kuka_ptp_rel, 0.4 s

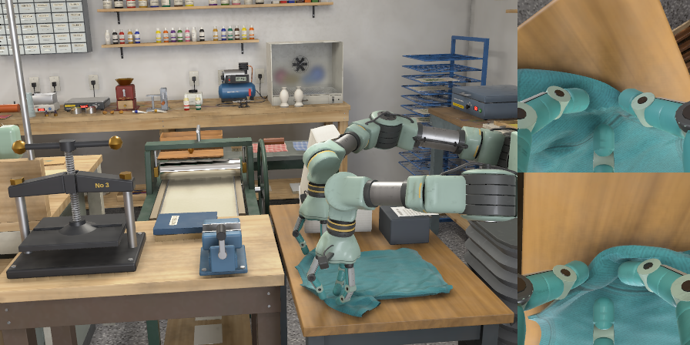R joints 103 16 -109 66 -101 90 36, 627 -92 27, 8 5 -100, -96 25 -7, 28, tips 0 -22 147, 19 11 147, -19 11 147. L joints 103 22 -110 70 -101 89 16, 626 147 26, 8 -5 -100, 100 -3 9, 28, tips 0 22 146, 19 -11 147, -19 -11 147. Torso joints 262. Base. Camera 848 1256 622, -6 -96 -27, -100 7 -3

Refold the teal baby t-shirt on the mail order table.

R: PTP_REL {A1 0.85, A2 -0.83, A3 -0.06, A4 -2.33, A5 0.70, A6 1.40, A7 -2.18}
R: GRIP(39.4)
R: SET_thumb({thumb_x 0.0, thumb_y -3.2, thumb_z 0.1})
R: SET_index({index_x 2.1, index_y 1.2, index_z -0.1})
R: SET_middle({middle_x -3.2, middle_y 2.6, middle_z -0.1})
L: PTP_REL {A1 0.77, A2 -0.95, A3 -0.08, A4 -2.59, A5 0.73, A6 1.39, A7 -2.32}
L: GRIP(38.7)
L: SET_thumb({thumb_x 0.0, thumb_y 3.2, thumb_z -0.1})
L: SET_index({index_x 3.0, index_y -2.2, index_z 0.1})
L: SET_middle({middle_x -2.7, middle_y -1.2, middle_z -0.1})
